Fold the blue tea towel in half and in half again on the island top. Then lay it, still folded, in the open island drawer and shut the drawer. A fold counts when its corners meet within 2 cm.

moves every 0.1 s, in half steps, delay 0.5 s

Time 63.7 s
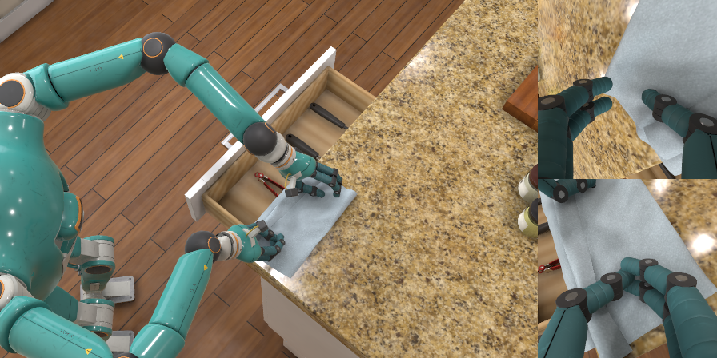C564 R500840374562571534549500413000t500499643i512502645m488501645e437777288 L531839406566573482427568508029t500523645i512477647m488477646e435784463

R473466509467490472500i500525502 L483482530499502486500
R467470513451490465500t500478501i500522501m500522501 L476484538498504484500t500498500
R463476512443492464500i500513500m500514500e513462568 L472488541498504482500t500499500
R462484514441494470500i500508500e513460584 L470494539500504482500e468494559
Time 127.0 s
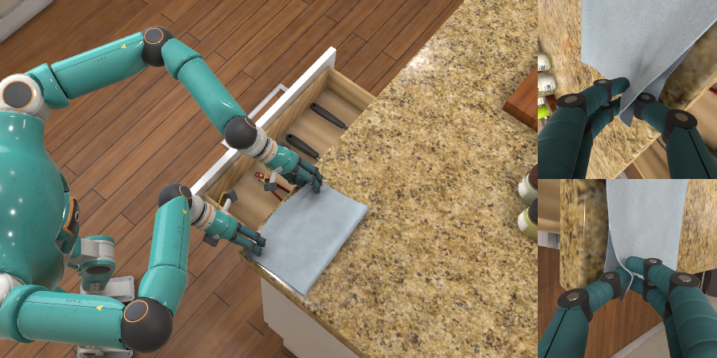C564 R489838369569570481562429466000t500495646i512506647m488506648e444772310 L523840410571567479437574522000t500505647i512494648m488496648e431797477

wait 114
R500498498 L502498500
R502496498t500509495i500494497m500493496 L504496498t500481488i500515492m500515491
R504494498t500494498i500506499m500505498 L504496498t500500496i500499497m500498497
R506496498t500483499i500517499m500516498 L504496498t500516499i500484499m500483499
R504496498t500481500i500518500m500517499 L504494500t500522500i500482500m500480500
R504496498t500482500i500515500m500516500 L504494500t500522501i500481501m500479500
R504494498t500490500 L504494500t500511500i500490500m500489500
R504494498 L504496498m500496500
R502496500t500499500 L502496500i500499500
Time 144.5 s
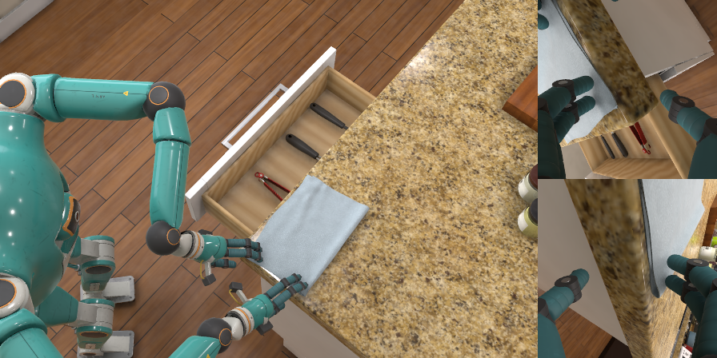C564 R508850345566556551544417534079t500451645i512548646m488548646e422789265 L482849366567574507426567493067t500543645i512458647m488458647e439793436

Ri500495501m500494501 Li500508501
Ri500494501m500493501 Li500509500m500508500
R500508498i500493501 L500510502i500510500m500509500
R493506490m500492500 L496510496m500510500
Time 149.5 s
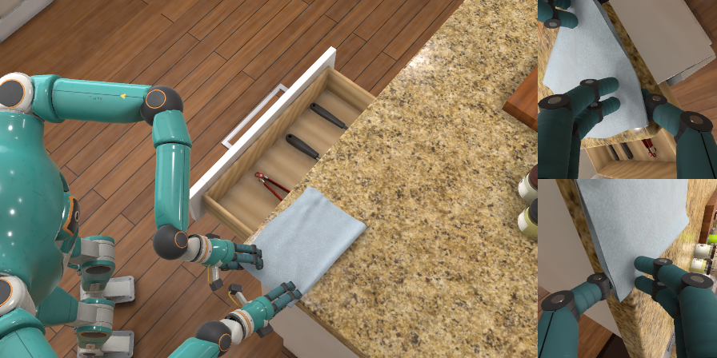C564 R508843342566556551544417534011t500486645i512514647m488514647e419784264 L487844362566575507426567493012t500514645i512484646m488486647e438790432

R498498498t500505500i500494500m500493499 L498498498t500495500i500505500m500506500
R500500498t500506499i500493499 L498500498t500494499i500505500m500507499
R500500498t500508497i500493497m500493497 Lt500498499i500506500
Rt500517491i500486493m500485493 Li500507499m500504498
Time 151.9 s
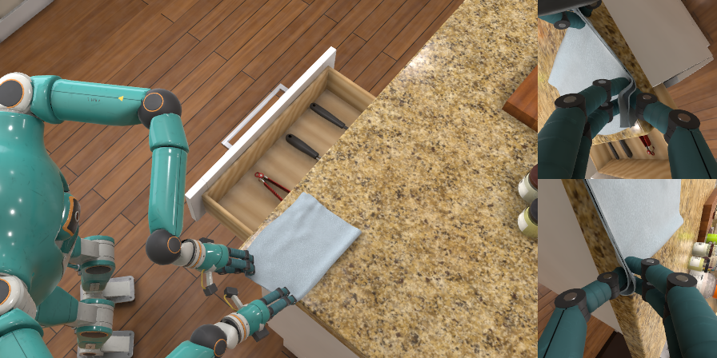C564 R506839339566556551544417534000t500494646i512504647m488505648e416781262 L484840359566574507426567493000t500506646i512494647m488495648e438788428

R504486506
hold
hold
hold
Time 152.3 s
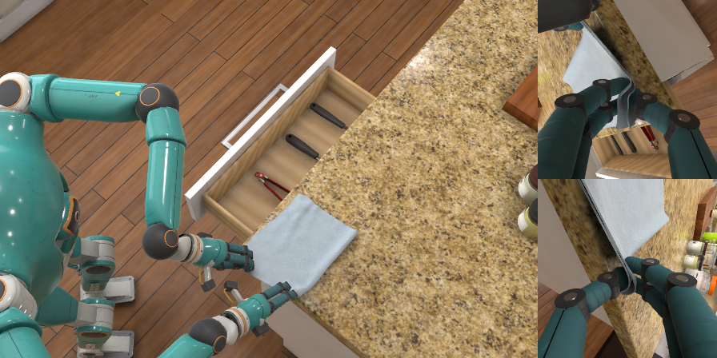C564 R507830340566557550546418534000t500494646i512504647m488505648e415777262 L484831359566575507426567492000t500506646i512494647m488495648e437783429

hold
hold
hold
hold
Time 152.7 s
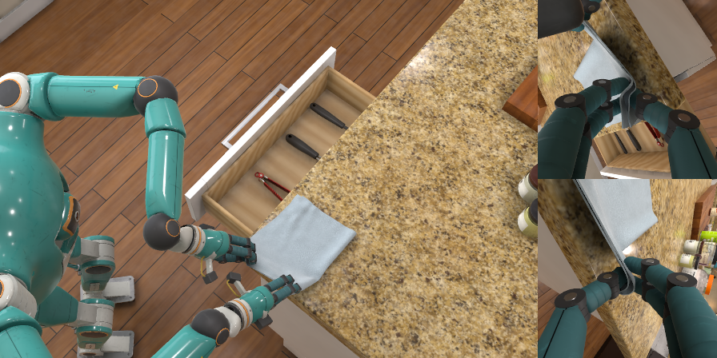C564 R508826342565558549547418534000t500494646i512504647m488505648e416775264 L485827361566575505426567493000t500506646i512494647m488495648e437781431

L500500502
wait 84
R504490508506510508500e507490510 L502494508498500498500
R509484516513520515500e513488515 L505486516496500496500
R513482525515522515500e519492519 L509484524494500496500
R518484529517522515500e525494525 L516484529492498496500
R522484533519522515500e528492529 L520488535492496496500
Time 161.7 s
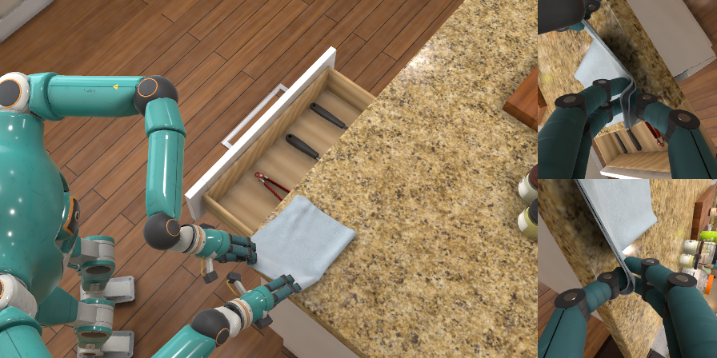C564 R508825342565558549547418534000t500494646i512504647m488505648e416775264 L485826361566575505426567493000t500506646i512494647m488495648e437781432

R528486538521520515500m500479489 L524488541492492494500
R537488548525516513500 L535488548492490494500
R543492552525512511500 L541490552494490494500
R530494534516506505500 L530494536496492496500
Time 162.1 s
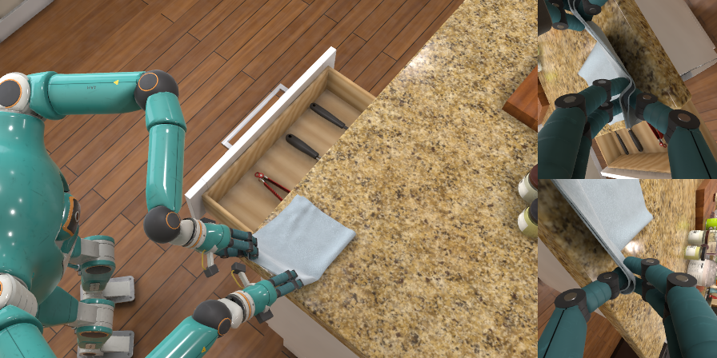C564 R509823345566560546557421522000t500494646i512504647m488505648e419773266 L487824364568573503427568491000t500506646i512494647m488495648e437780436

hold
hold
hold
hold
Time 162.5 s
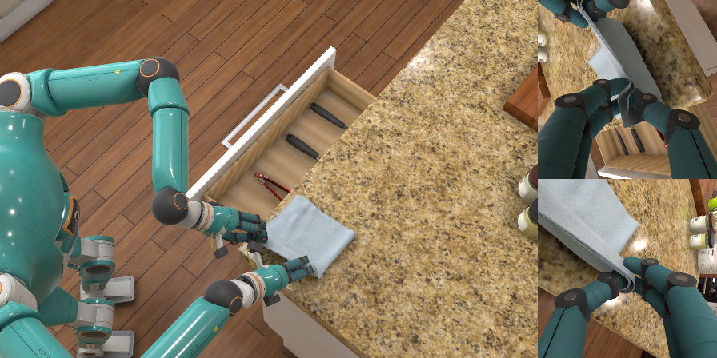C564 R515820353566560546567426500000t500494646i512504647m488505648e426773273 L492821372571571502431570483000t500506646i512494647m488495648e437780444

hold
hold
hold
R521506523490494497500 L519506523502504502500
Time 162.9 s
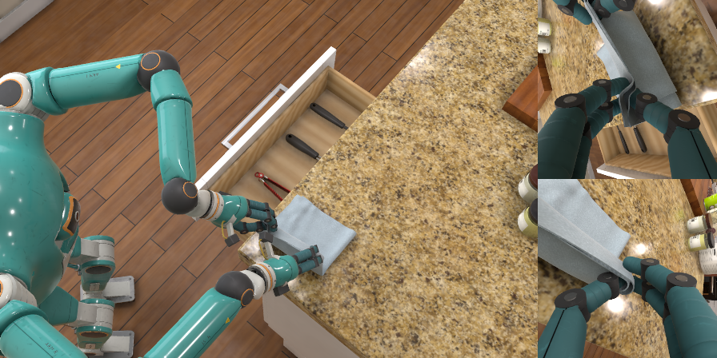C564 R519819358565558549569428493000t500494646i512504647m488505648e429774277 L496820377572570504433571479000t500506646i512494647m488495648e437780447

R543514546478486493500 L538512544506508506500
R547520553471482492500 L545520552508510506500
R543522546471482492500 L540524544506510506500
R536530538471482492500e536508566 L536532538506510506500
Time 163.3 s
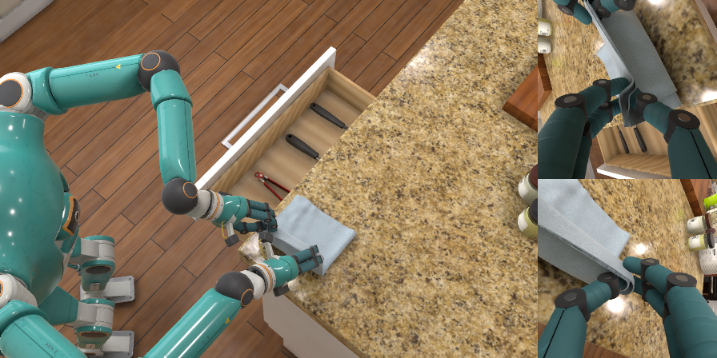C564 R519819358565558549569428493000t500494646i512504647m488505648e429774277 L496821377572570504433571479000t500506646i512494647m488495648e437780447

R534538536471482492500 L534538536508510506500
R530538532480486493500 L528540533506506504500
R523538525488492497500 L524536527504504502500
R519532517494496498500t500524486 L517532519
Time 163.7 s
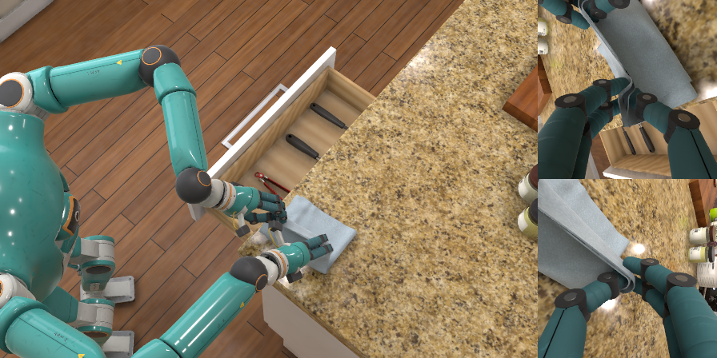C564 R526822366564562546566425509000t500494646i512504647m488505648e436775286 L503823384570571503430569485000t500506646i512494647m488495648e437781452

R515530515 L513530517
R511526513 L511528513
R509522510 L509524510
R504514502 L504514504
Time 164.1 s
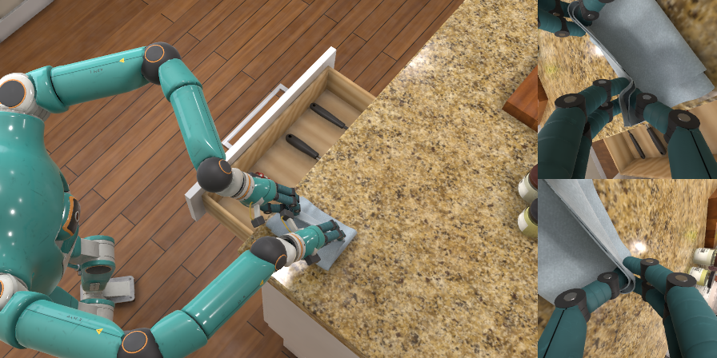C564 R533830374561567542559426532000t500494646i512504647m488505648e443778299 L510831392567574502426567493000t500506646i512494647m488495648e437786457

hold
L498500500
hold
hold
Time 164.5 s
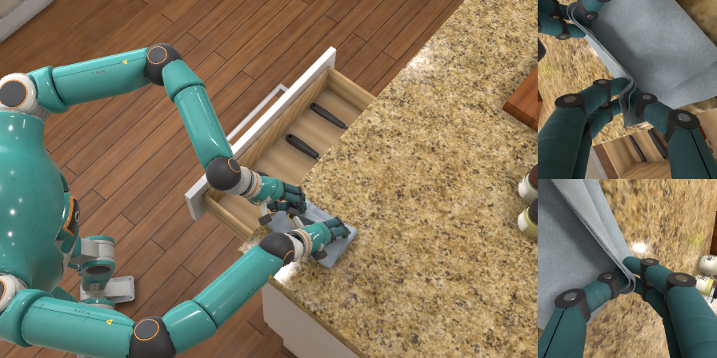C564 R536836377561568541558426535000t500494646i512504647m488505648e445783305 L513838395567574502426567494000t500506646i512494647m488495648e437789459

R502500500
hold
hold
hold
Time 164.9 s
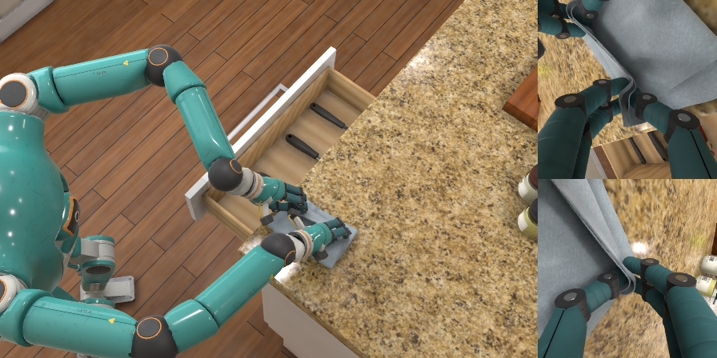C564 R537838378561567541558426535000t500494646i512504647m488505648e446784305 L514839396567574502426567494000t500506646i512494647m488495648e437790459

hold
R500500500
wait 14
R493478488 L493478490
R485456475e484466471 L485456479
R476444465 L476446467
R472450462500500500500 L470450464
R468456460 L466456460
R465460456 L466460458
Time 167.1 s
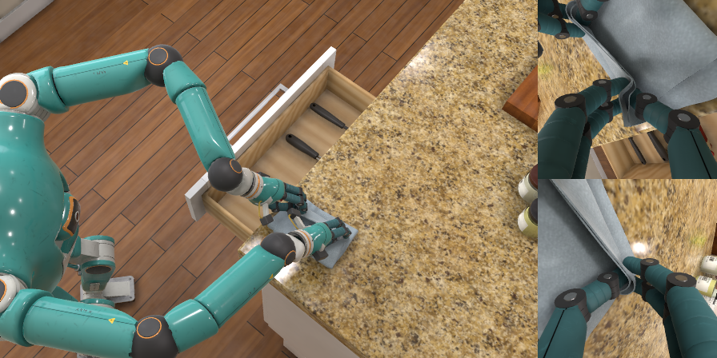C564 R537838378561567541558426535000t500494646i512504647m488505648e446784305 L514839396567574502426567494000t500506646i512494647m488495648e437790459

R465470456 L464472458
R470482464 L470484466
R493502488 L492502492
R517518517 L515516519
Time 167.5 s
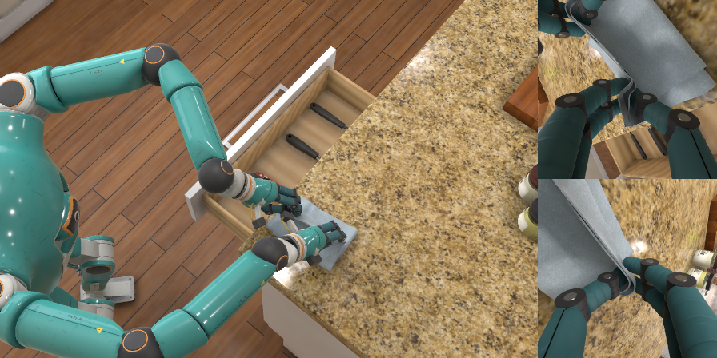C564 R532828371562567541558426534000t500494646i512504647m488505648e442777298 L509829390567574502426567494000t500506646i512494647m488495648e437785455

R528530535 L528528536
R528534534e524512543 L530534536
R526538531e522516539 L528540535
R524538527 L524540531
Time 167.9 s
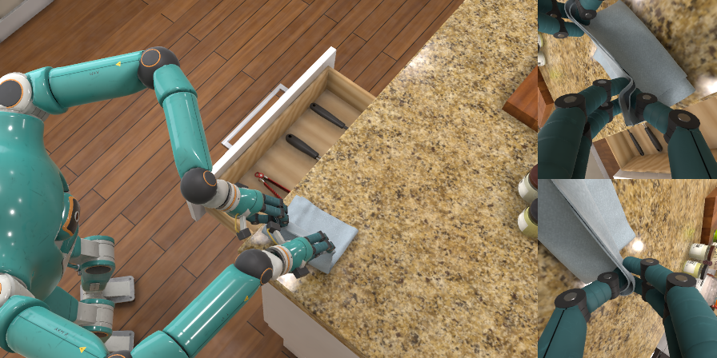C564 R525821363562567541558426534000t500494646i512504647m488505648e435773287 L502823381567574502426567494000t500506646i512494647m488495648e437780450

R521538525 L522540527
R517530519 L517532521
R511530513 L511530517
R507524510 L509524514
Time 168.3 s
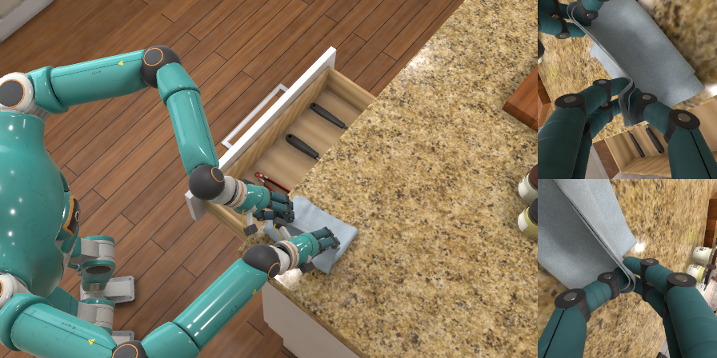C564 R529827368561567541558426535000t500494646i512504647m488505648e440776294 L506828386567574502426567494000t500506646i512494647m488495648e437783453

R504514506 L506516508
hold
hold
hold
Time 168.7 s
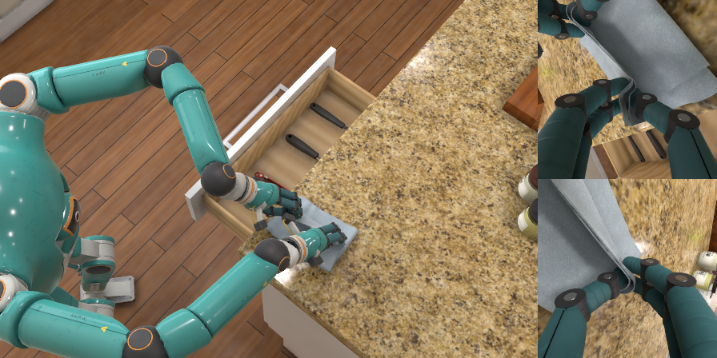C564 R534835373561567541558426535000t500494646i512504647m488505648e444781300 L511836391567574502426567494000t500506646i512494647m488495648e438788456

R502498500t500520488i500485492m500482491 L500498500t500480488i500515492m500518491
R504496502t500505495i500499497m500497496 L502496500t500495495i500502497m500503496
R504494502t500487499i500515499m500513499 L504496500t500513499i500488499m500487499
R504492502t500481500i500516499m500519499 L504496502t500519500i500483500m500484499
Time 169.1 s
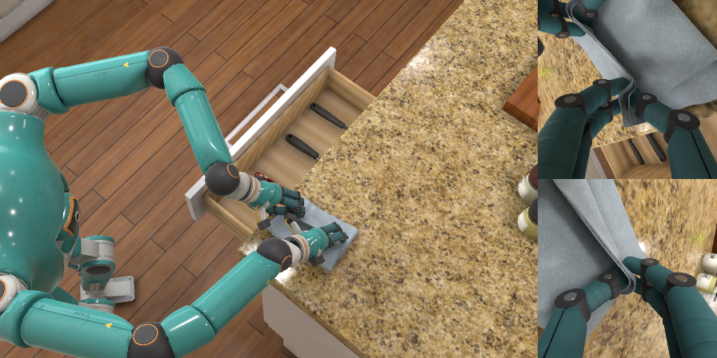C564 R535838375561567541558426534000t500494646i512504647m488505648e445783302 L512839393567574502426567494000t500506646i512494647m488495648e438790457

R504492504t500479501i500521500m500520500 L504496502t500520501i500482500m500481500
R502494504t500489501i500512501m500511500 L504494502t500510500i500490500m500489500
R502494504t500497500i500506501 L504496500t500503500i500496500
R502494502 L504496500t500501500
R506494506 L508496504
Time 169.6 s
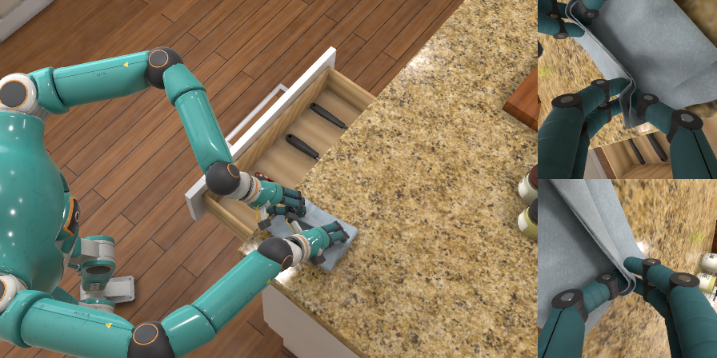C564 R536837375561567541558426534000t500492644i512506646m488507646e445783302 L513839393567574502426567494000t500508644i512492646m488493646e438790457

R509494510 L510494507
R511496511 L513494511
R513496513 L513494511
R513496515 L515496513
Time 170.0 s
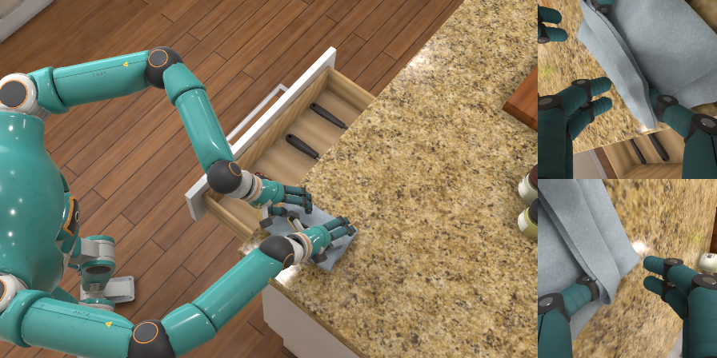C564 R536835375561567541558426534033t500474645i512524646m488524646e445782303 L513838394567574502426567494032t500525645i512476646m488476646e438790457

R515496515 L515496515
R517494519 L517496519
R519494523 L519494521
R517486523 L519486521
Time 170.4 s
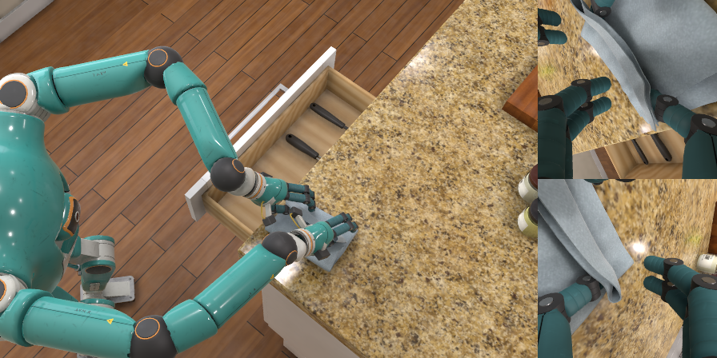C564 R538834377561567541558426534033t500474645i512525647m488524646e446783306 L515837395567574502426567494032t500526645i512476646m488476646e438789457

R515478517t500496500i500503500m500504500 L515478517t500505500i500495500m500495500
R510464507 L507464512t500509500i500491500m500491500
R504456498500502500500t500497500i500503500e496478506 L498456506498502500500i500492500
R495454476502506504500e491466484 L486450501498506500500
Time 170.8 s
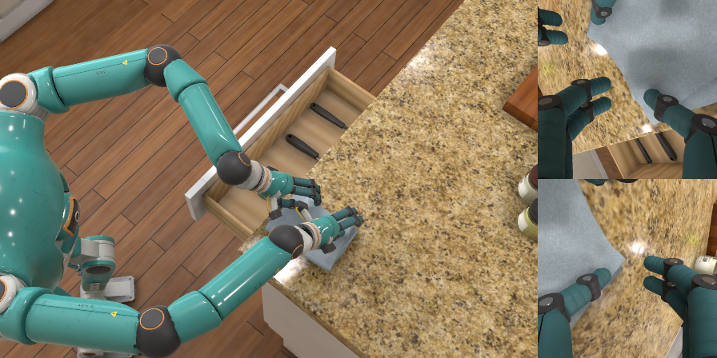C564 R541833381561567541558426535033t500474645i512525647m488524646e447785311 L519836398567574502426567494032t500526645i512476646m488476646e437789458

R487458455505508510500 L472452494496508500500
R478456433505512514500 L457450488494512500500
R474460423505512516500 L449452485494514500500
R483474449505508510500 L465470490
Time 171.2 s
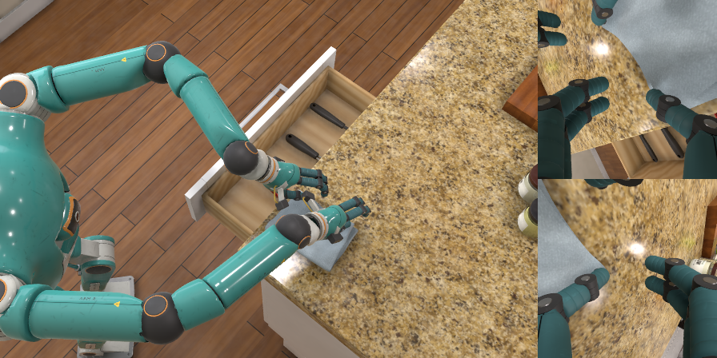C564 R544829384561567541558426535038t500472645i512526647m488527646e448785317 L522831402567575502426567494040t500530645i512472647m488472646e437787459

L488492497
R500502500500500502500
hold
R498498502500502502500t500496500i500505500m500504500 L498500500500502500500t500504500i500495500m500495500
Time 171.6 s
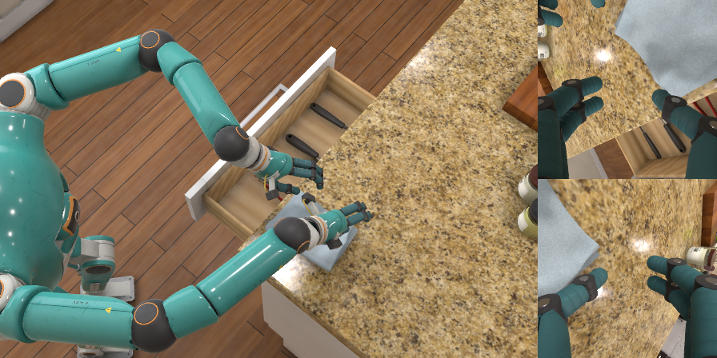C564 R542819375560570539564429529040t500471645i512528647m488528646e445778310 L516820401567574495425567497050t500534645i512467646m488467646e434782464

R496496508506514504500t500490500i500510500m500510500 L484500499500506500500t500513500i500487500m500487500
R493496514512526507500 L470504502502508502500t500520500i500480500m500480500
R489494515516530507500 L464506502504508502500
R487492511516528507500e492474502 L466506500504508502500
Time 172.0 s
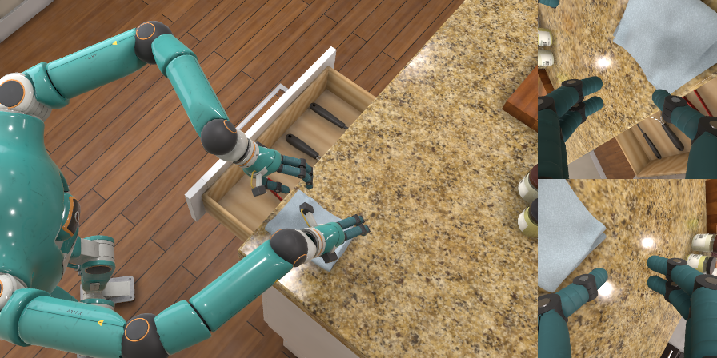C564 R539816369558572539569432525040t500471645i512528647m488528646e444776304 L512817399566574492425566498050t500534645i512467646m488467646e433780467

R486492507514526507500 L470508500502508502500
R486492507512524505500 L474512499502508502500
R486492505512520505500 L478514501502508500500
R486490501510516503500 L482514499502508500500
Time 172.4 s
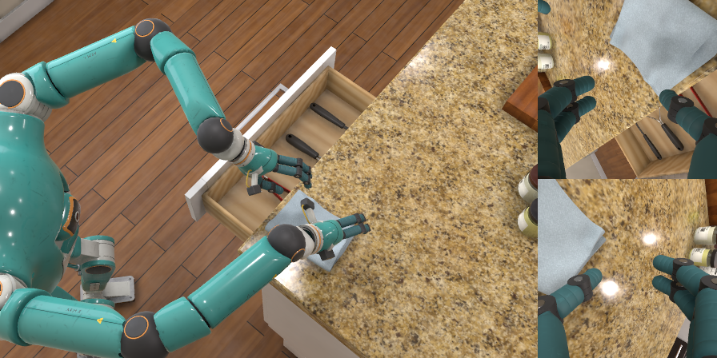C564 R539815370559572536573433515055t500463645i512535647m488535646e443775305 L508817399566575490425566501072t500546646i512456647m488456647e432780469

R484490497506510502500 L488514499502506502500
R482492497504506502500 L494516500502506502500
R484492493 L498520500502506500500
R483490487 L500522500502506500500
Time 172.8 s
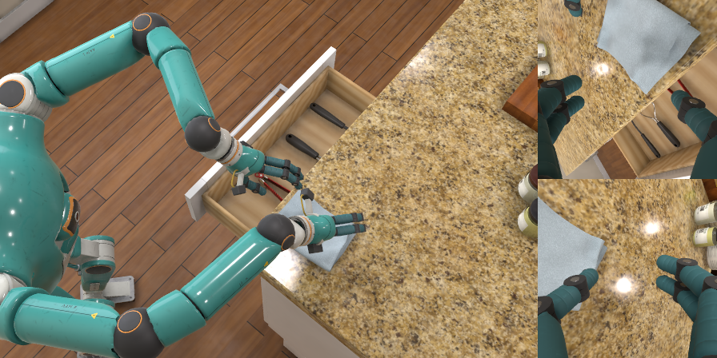C564 R536813372562571532577436492059t500461645i512537647m488538646e442770306 L502818399565575488425566507091t500555645i512447647m488447646e431780473

R482490473 L502528500502506502500
R482488465 L502532498502506502500
R481488455 L504536498502504500500
R479488449e475490455 L506542498502504500500
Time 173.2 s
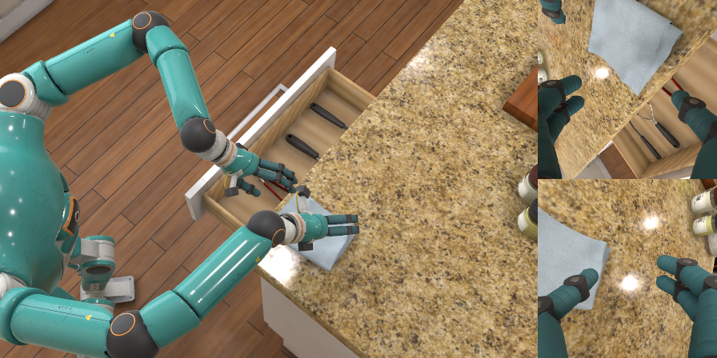C564 R532811372564571531577438482059t500461645i512537647m488538646e440767303 L499822399563576486425565512091t500555645i512447647m488447646e430781475

R479488443e471488454 L508544498
R481488445 L508542498500504500500
R488494467 L504526500
R495498488 L502510500
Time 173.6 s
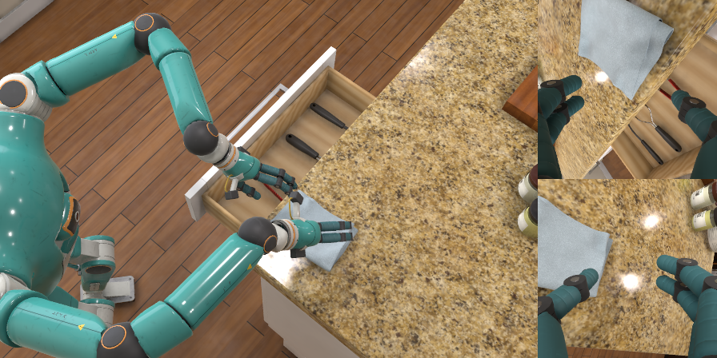C564 R528809367564571531577439482059t500461645i512537647m488538646e437765297 L499828399562577484425564517091t500555645i512447647m488447646e431784476

hold
L500500500
hold
hold
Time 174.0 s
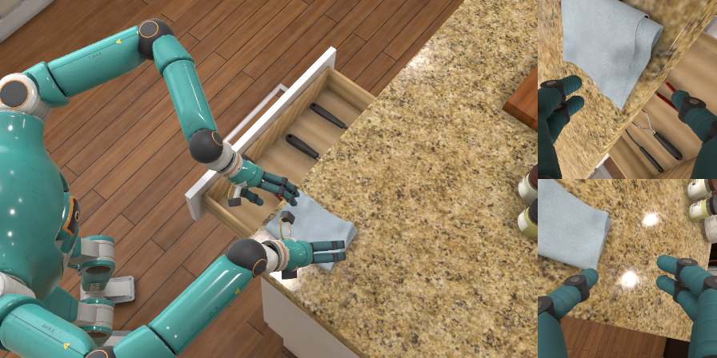C564 R524806355564570531577438482059t500461645i512537647m488538646e431763287 L500837399562577483426564519091t500555645i512447647m488447646e431789475

hold
R502500502
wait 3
L502514498502500500500
L504528498
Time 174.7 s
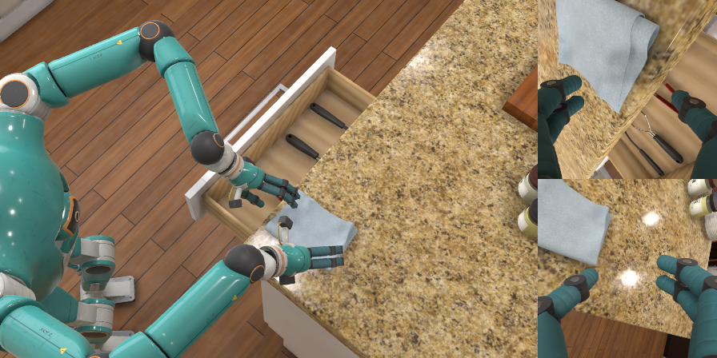C564 R523806354564571531577439482059t500461645i512537647m488538646e430764286 L501838399562577483426564520091t500555645i512447647m488447646e432789475

L506534498
L506534498
L504534496
L504534496
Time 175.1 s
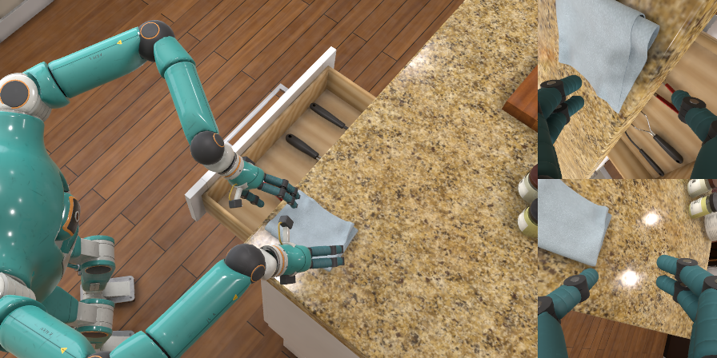C564 R524806354564571531577439482059t500461645i512537647m488538646e431764286 L501838399562577483426564520091t500555645i512447647m488447646e432789475

L504534496
L504532498
L502518498
L500510500500500500500
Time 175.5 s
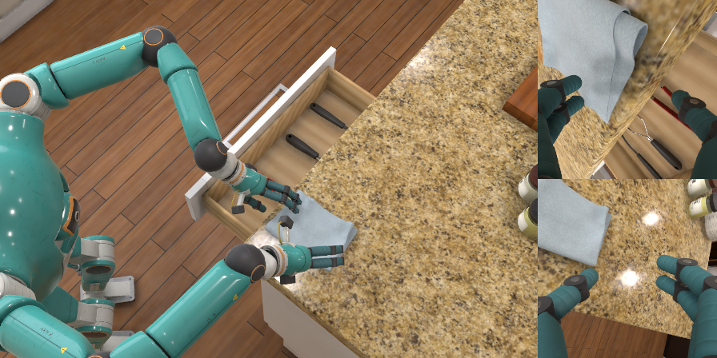C564 R524806354564571531577439482059t500461645i512537647m488538646e431764286 L502846398562577483426564520091t500555645i512447647m488447646e432793474

hold
Li500502501m500503501
L498506502i500503501
L492506506m500504501
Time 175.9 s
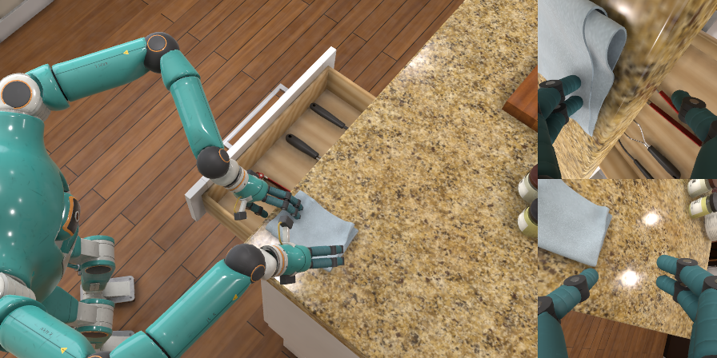C564 R524806354564571531577439482059t500461645i512537647m488538646e431764286 L503852397562576483426564520093t500555645i512445646m488445646e433797473

L487504513i500504501m500505501
L483504517i500505501m500506501
L481504517m500507501
L481504515i500506500
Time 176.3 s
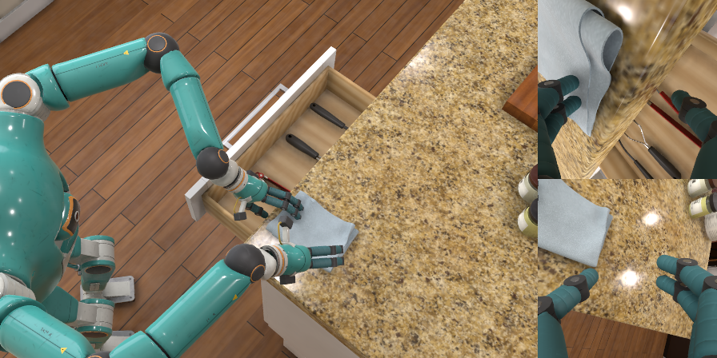C564 R524806354564571531577439482059t500461645i512537647m488538646e431764286 L503852397563576483427565520094t500555645i512444646m488444646e433798473

L481504517m500507501
L481504517i500506500m500507501
L479504517
L479506517m500507501
